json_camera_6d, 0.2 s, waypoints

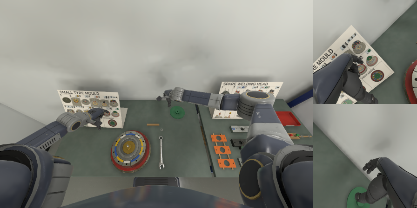R 81 -19 809, 1 57 82, -22 -80 56, 65, tips 15 8 125, 23 90 126, 6 87 125, -10 40 65, -21 39 59. L -336 102 702, 0 56 83, -18 82 -55, 72, tips 15 12 123, 15 -105 123, 6 -44 74, -10 -40 66, -21 -39 60. Base. Head 0 56. Camera 831, 0 -56 -83
{"right": {"position": [0.081, -0.019, 0.809], "rotation": [-0.975, 0.187, -0.119, -0.221, -0.802, 0.555], "gripper": 0.065, "thumb": [0.015, 0.008, 0.125], "index": [0.023, 0.090, 0.126], "middle": [0.006, 0.087, 0.125], "ring": [-0.010, 0.040, 0.065], "little": [-0.021, 0.039, 0.059]}, "left": {"position": [-0.336, 0.102, 0.702], "rotation": [0.985, 0.144, -0.100, -0.175, 0.815, -0.552], "gripper": 0.072, "thumb": [0.015, 0.012, 0.123], "index": [0.015, -0.105, 0.123], "middle": [0.006, -0.044, 0.074], "ring": [-0.010, -0.040, 0.066], "little": [-0.021, -0.039, 0.060]}, "base": [0.000, 0.000, 0.000], "head": [0.002, 0.972]}

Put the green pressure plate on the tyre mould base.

{"right": {"position": [0.115, -0.030, 0.848], "rotation": [-0.944, 0.273, -0.185, -0.330, -0.779, 0.534], "gripper": 0.057, "thumb": [0.015, 0.012, 0.125], "index": [0.023, 0.089, 0.126], "middle": [0.006, 0.086, 0.125], "ring": [-0.010, 0.040, 0.064], "little": [-0.021, 0.039, 0.058]}, "left": {"position": [-0.336, 0.102, 0.702], "rotation": [0.985, 0.144, -0.100, -0.175, 0.815, -0.552], "gripper": 0.072, "thumb": [0.015, 0.013, 0.123], "index": [0.015, -0.105, 0.123], "middle": [0.006, -0.043, 0.074], "ring": [-0.010, -0.040, 0.066], "little": [-0.021, -0.039, 0.059]}, "base": [0.000, 0.000, 0.000], "head": [0.001, 0.972]}
